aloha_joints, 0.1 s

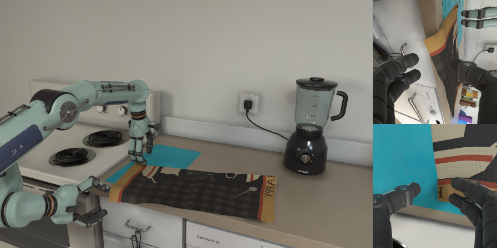R joints -5 64 -22 36 -23 81 152, 841 -282 53, 20 0 -98, -98 0 -20, 49, tips 0 -36 177, 15 36 178, -15 36 178. L joints -28 80 40 106 75 -108 162, 529 -298 22, 89 -23 -39, 37 -10 92, 52, tips 0 38 176, 15 -36 178, -15 -37 178. Torso joints 486. Camera -138 -862 569, 88 35 -32, 38 -93 1
[-0.492, 1.391, 0.696, 1.851, 1.305, -1.891, 2.831, 0.34, 0.000, 0.038, 0.176, 0.015, -0.036, 0.178, -0.015, -0.037, 0.178, -0.087, 1.124, -0.378, 0.630, -0.393, 1.414, 2.656, 0.32, 0.000, -0.036, 0.177, 0.015, 0.036, 0.178, -0.015, 0.036, 0.178, 0.486]

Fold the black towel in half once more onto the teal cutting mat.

[-0.492, 1.392, 0.695, 1.851, 1.305, -1.891, 2.831, 0.34, 0.000, 0.038, 0.176, 0.015, -0.036, 0.178, -0.015, -0.037, 0.178, -0.076, 1.194, -0.400, 0.526, -0.436, 1.590, 2.592, 0.31, 0.000, -0.036, 0.177, 0.015, 0.034, 0.178, -0.015, 0.035, 0.178, 0.486]
